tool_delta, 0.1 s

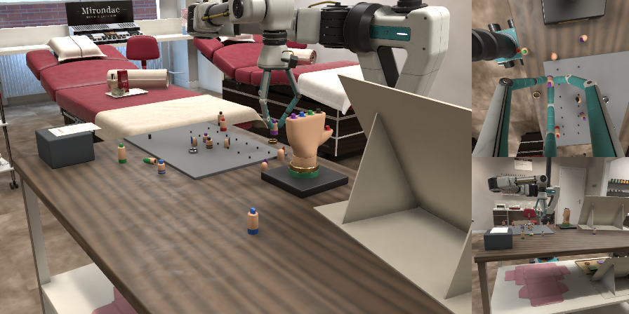R 92 345 1240, 0 100 0, -100 0 3, 12, tips 0 -14 197, 9 6 197, -11 7 197. Base. Camera 1285, -1 33 94, 100 2 0

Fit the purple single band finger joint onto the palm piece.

R501500471500500481511t500523491i471482485m528479485 B500500500
